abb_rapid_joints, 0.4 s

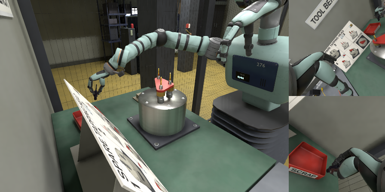R joints 108 65 -99 72 77 -50 76, 755 -326 118, 23 -5 -97, 95 -21 23, 6, tips 13 28 104, 18 47 105, 4 46 105. L joints 144 74 -86 112 130 -104 101, 488 145 342, 0 1 -100, -100 -1 0, 81, tips 13 11 103, 17 -90 104, 3 -90 105. Torso joints 144. Base. Camera 848 387 429, -39 -81 -44, -89 45 -3
T_ROB_R: MoveAbsJ [107.7,64.5,-98.9,71.7,77.2,-49.9,76.2], vmax, fine, tool0;
T_ROB_R: g_MoveTo 5.9;
T_ROB_R: Set_thumb [12.6,28.4,104.1];
T_ROB_R: Set_index [17.6,47.5,104.9];
T_ROB_R: Set_middle [3.5,46.3,104.7];
T_ROB_L: MoveAbsJ [143.9,74.3,-86.0,111.8,129.9,-103.7,101.1], vmax, fine, tool0;
T_ROB_L: g_MoveTo 80.6;
T_ROB_L: Set_thumb [13.1,10.8,103.2];
T_ROB_L: Set_index [17.3,-89.7,104.0];
T_ROB_L: Set_middle [3.0,-89.9,105.2];
Set_torso [144.1];
Set_base [0.0,0.0,0.0];

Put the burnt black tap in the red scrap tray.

T_ROB_R: MoveAbsJ [104.5,48.7,-97.0,53.3,63.3,-45.4,83.9], vmax, fine, tool0;
T_ROB_R: g_MoveTo 0.0;
T_ROB_R: Set_thumb [14.1,36.5,101.7];
T_ROB_R: Set_index [17.1,42.1,103.2];
T_ROB_R: Set_middle [3.7,44.4,103.7];
T_ROB_L: MoveAbsJ [144.0,74.3,-86.0,111.9,130.0,-103.7,101.1], vmax, fine, tool0;
T_ROB_L: Set_thumb [13.1,10.8,103.3];
T_ROB_L: Set_index [17.3,-89.7,104.2];
T_ROB_L: Set_middle [3.1,-89.5,105.2];
Set_base [-0.1,0.0,0.0];
